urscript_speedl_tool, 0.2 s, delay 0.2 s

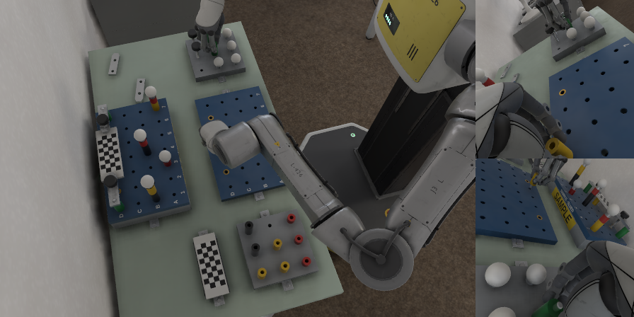R -75 887 855, 0 100 0, -42 0 -91, 15, tips 16 34 134, 26 65 136, 6 65 135, -11 45 64. L -45 887 484, 1 100 0, 50 0 -86, 13, tips 16 -37 134, 26 -67 135, 6 -66 135, -11 -45 64. Base. Camera 946, 0 89 46, 100 0 0

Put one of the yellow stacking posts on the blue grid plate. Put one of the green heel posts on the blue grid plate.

speedl(in_tool([0.000, 0.000, 0.000, 0.00, 0.00, 0.00]), a=5) # right
rq_move(254) # right
set_thumb([0.000, 0.000, 0.000]) # right
set_index([0.000, 0.000, 0.000]) # right
set_middle([0.000, 0.000, 0.000]) # right
set_ring([0.000, 0.000, 0.000]) # right
speedl(in_tool([0.001, 0.000, 0.027, 0.00, 0.00, 0.00]), a=5) # left
rq_move(255) # left
set_thumb([0.000, 0.000, 0.000]) # left
set_index([0.000, 0.000, 0.000]) # left
set_middle([0.000, 0.000, 0.000]) # left
set_ring([0.000, 0.000, 0.000]) # left
set_base([0.000, 0.000, 0.00])
